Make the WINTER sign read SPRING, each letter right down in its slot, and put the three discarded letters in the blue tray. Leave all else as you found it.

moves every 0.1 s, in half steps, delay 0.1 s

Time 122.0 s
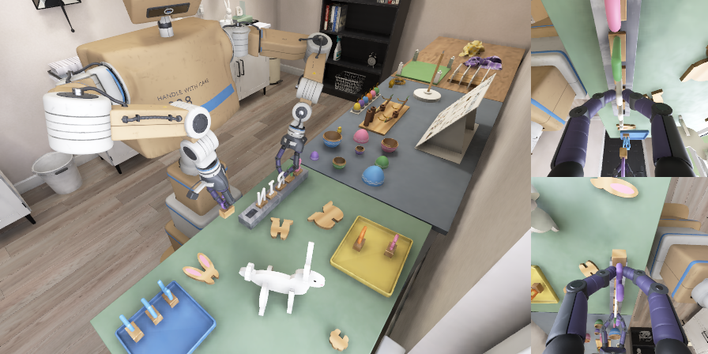C542 R466653395510599513422500562005t500489646i500510647e425559353 L511674450473592470577502436007t500512646i500488647e543585518

R561506585 Lt500509499i500491499
R554516578
R537530553 Lt500505500i500495500
R521546530e532534531 L497494498i500499500
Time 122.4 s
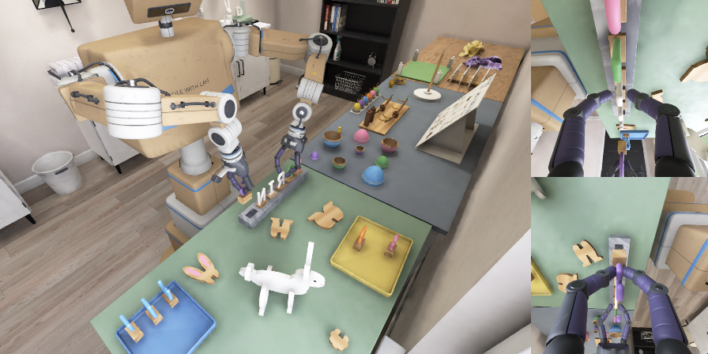C542 R478657410509599512422500563005t500489646i500510647e439563366 L511674450473592470577502436023t500520646i500480646e543585518

R507568512e521546516 L497480498
R499580504e515558510 L499462502502500497500
R496566499e509552504 L511448509503498488500
R496546499e505538503 L526438519504498476500
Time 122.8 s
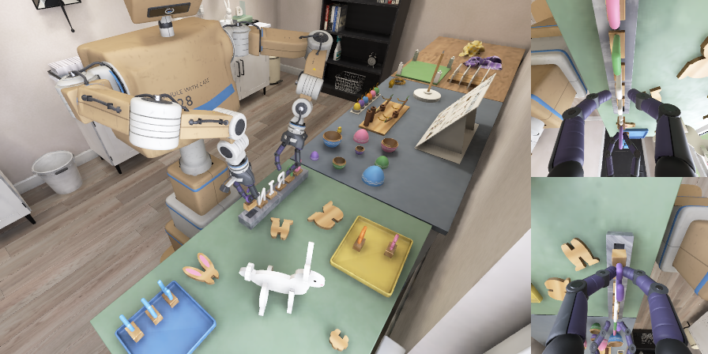C542 R479672412509599512422500563005t500489646i500510647e443573369 L512668451476593471577500436023t500520646i500480647e543581519

R496522499e502518501 L549432534506496458500
L566434545509494446500
L572442547509492446500e496436495
L570450543507494452500
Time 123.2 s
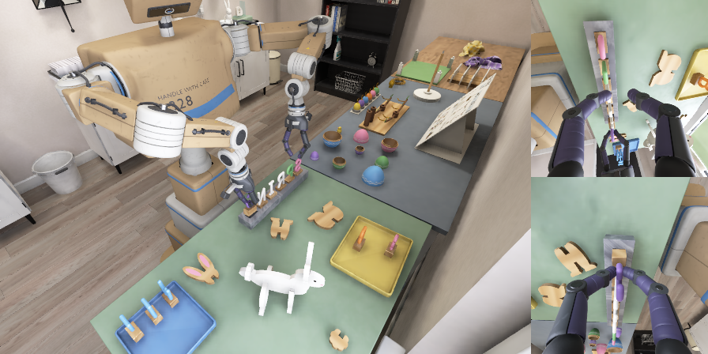C542 R479675412510599512422500563005t500489646i500510647e443576369 L526655459509596474576477439023t500520646i500480647e543568520

L555464533506496466500
R498498499 L535476523506496480500e497476501
L516486513504498491500e496482495
Le497490493
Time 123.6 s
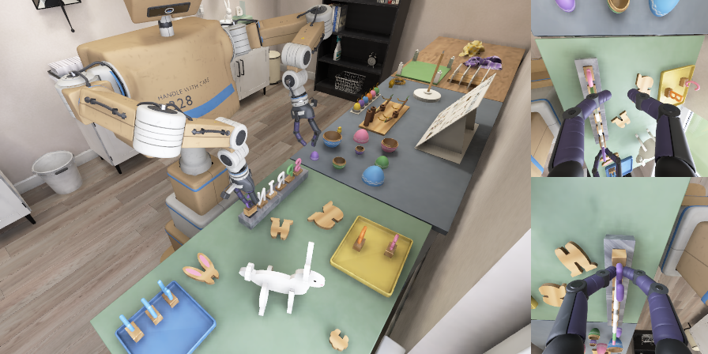C542 R479675412510599512422500563005t500489646i500510647e443576369 L535650464525594477573466440023t500520646i500480647e542562521

hold
hold
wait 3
R495498497 L497498498
hold
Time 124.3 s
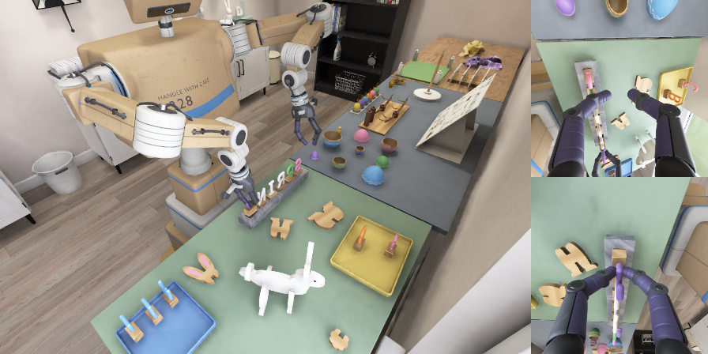C542 R479675412510599512422500563005t500489646i500510647e443576369 L535650464526594478572466440023t500520646i500480647e542562520

hold
hold
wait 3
R499500497510504499500
R501502496518506498500
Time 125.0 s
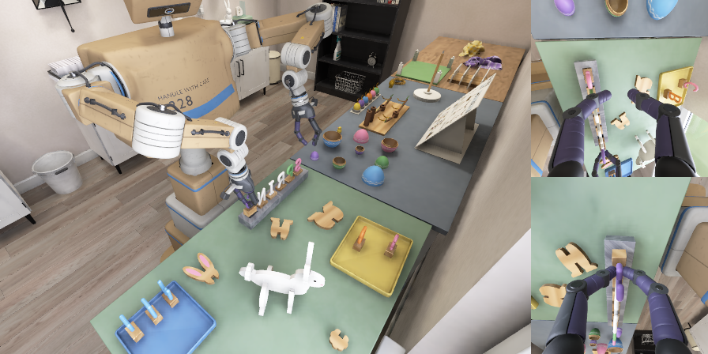C542 R479675412510599512422500563005t500489646i500510647e442576367 L535650464526594478572466440023t500520646i500480647e542562520

R499504497516504498500 L496496499
R498506499
R497506501
R496506502
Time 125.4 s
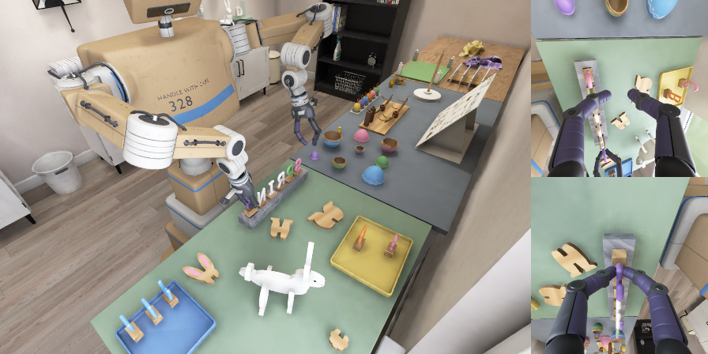C542 R480677411511597521424495565005t500489646i500510647e439579364 L535650464526594478572466440023t500520646i500480647e542562520

R499504504
R503500507
R502498504
R499500502
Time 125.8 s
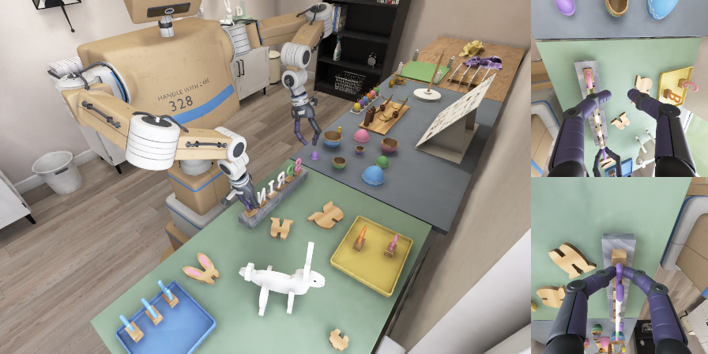C542 R480678412511597520424495564005t500489646i500510647e440579365 L535650464526594478572466440023t500520646i500480647e542562520

R496504499504500498500
R495506497505500496500
R495504497
hold
